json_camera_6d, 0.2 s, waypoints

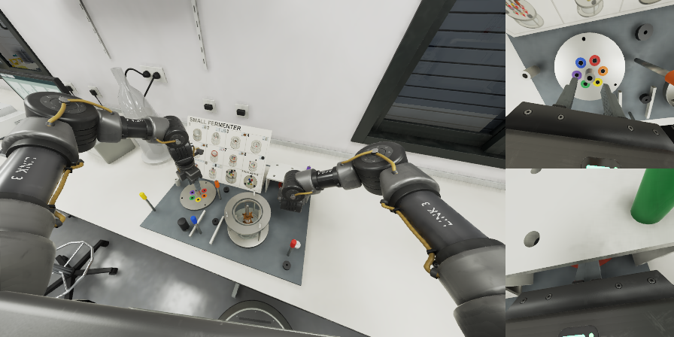R 185 115 804, 22 -1 97, 95 22 -22, 0. L -260 74 753, 0 70 72, 76 47 -45, 44. Base. Camera 683, 0 -70 -72
{"right": {"position": [0.185, 0.115, 0.804], "rotation": [0.216, -0.975, -0.058, 0.951, 0.223, -0.216], "gripper": 0.000}, "left": {"position": [-0.260, 0.074, 0.753], "rotation": [0.652, -0.544, 0.528, 0.758, 0.468, -0.455], "gripper": 0.044}, "base": [0.000, 0.000, 0.000]}

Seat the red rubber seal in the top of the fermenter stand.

{"right": {"position": [0.174, 0.135, 0.787], "rotation": [0.247, -0.965, 0.088, 0.950, 0.223, -0.216], "gripper": 0.000}, "left": {"position": [-0.260, 0.074, 0.753], "rotation": [0.652, -0.544, 0.528, 0.758, 0.468, -0.454], "gripper": 0.044}, "base": [0.000, 0.000, -0.001]}
